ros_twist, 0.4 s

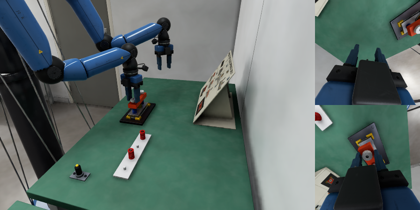R 370 74 109, 0 0 -100, -87 50 0, 39. L 511 332 191, 0 0 -100, -86 -51 0, 50. Base. Camera 556 -762 512, -7 88 -46, 100 7 -3

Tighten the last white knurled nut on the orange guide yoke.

right_twist: {linear: {x: -0.003, y: -0.002, z: 0.000}, angular: {x: 0.00, y: 0.00, z: 1.39}}
right_gripper: {position: 0.039}
left_twist: {linear: {x: 0.000, y: 0.000, z: 0.000}, angular: {x: 0.00, y: 0.00, z: 0.00}}
left_gripper: {position: 0.050}
cmd_vel: {linear: {x: 0.000, y: 0.000}, angular: {z: 0.000}}
